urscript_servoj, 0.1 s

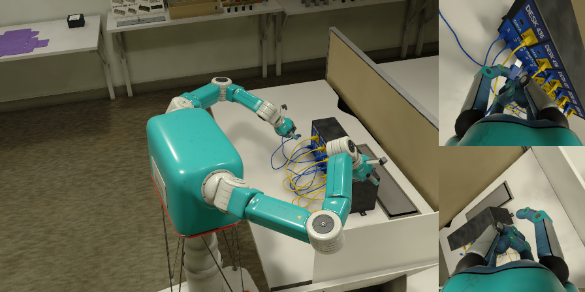R joints 65 78 -39 118 -112 82 54, 531 -334 1023, 64 0 -77, -77 0 -64, 0, tips 0 18 95, 18 0 123, 0 -16 67, -18 0 123. L joints 69 54 -64 118 -137 82 78, 534 187 875, 63 0 -77, 77 -1 63, 0, tips 0 -18 95, 11 0 120, 0 16 67, -12 0 120. Torso joints 358. Base. Camera -305 -1257 2014, 26 77 -58, 93 -36 -7
servoj([1.1389, 1.3667, -0.6757, 2.0542, -1.9480, 1.4260, 0.9348]) # right
rq_move(255) # right
set_thumb([0.000, 0.018, 0.095]) # right
set_index([0.018, 0.000, 0.123]) # right
set_middle([0.000, -0.016, 0.067]) # right
set_ring([-0.018, 0.000, 0.123]) # right
servoj([1.2017, 0.9399, -1.1226, 2.0565, -2.3957, 1.4340, 1.3657]) # left
rq_move(255) # left
set_thumb([0.000, -0.018, 0.095]) # left
set_index([0.011, 0.000, 0.120]) # left
set_middle([0.000, 0.016, 0.067]) # left
set_ring([-0.012, 0.000, 0.120]) # left
set_torso([0.358])
set_base([0.000, 0.000, 0.0000])

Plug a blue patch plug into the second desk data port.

servoj([1.1395, 1.3668, -0.6752, 2.0534, -1.9470, 1.4262, 0.9341]) # right
set_thumb([0.000, 0.024, 0.085]) # right
set_middle([0.000, -0.016, 0.076]) # right
servoj([1.2189, 0.9124, -1.1570, 1.9320, -2.3296, 1.2250, 1.1433]) # left
set_thumb([0.000, -0.023, 0.085]) # left
set_index([-0.002, 0.000, 0.113]) # left
set_middle([0.000, 0.016, 0.075]) # left
set_ring([0.001, 0.000, 0.113]) # left
set_base([0.000, 0.000, -0.0002])
